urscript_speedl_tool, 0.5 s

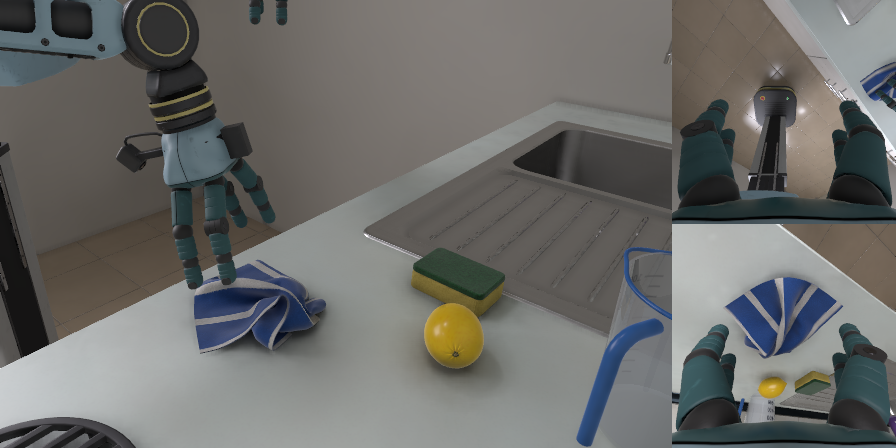R -101 279 490, 29 96 -5, 19 0 98, 112, tips 19 -66 131, 19 66 131, -19 66 131, -19 -66 131. L -97 75 837, 0 100 0, 9 0 -100, 112, tips 19 66 131, 19 -66 131, -19 -66 131, -19 66 131. Camera 359, 2 46 89, 100 -4 0

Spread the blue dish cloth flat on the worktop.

speedl(in_tool([0.014, -0.001, 0.039, 0.00, 0.00, 0.00]), a=5) # right
rq_move(50) # right
set_thumb([0.000, 0.026, 0.000]) # right
set_index([0.000, -0.024, 0.000]) # right
set_middle([0.000, -0.024, 0.000]) # right
set_ring([0.000, 0.024, 0.000]) # right
speedl(in_tool([0.000, 0.000, 0.000, 0.00, 0.00, 0.00]), a=5) # left
rq_move(0) # left
set_thumb([0.000, 0.000, 0.000]) # left
set_index([0.000, 0.000, 0.000]) # left
set_middle([0.000, 0.000, 0.000]) # left
set_ring([0.000, 0.000, 0.000]) # left
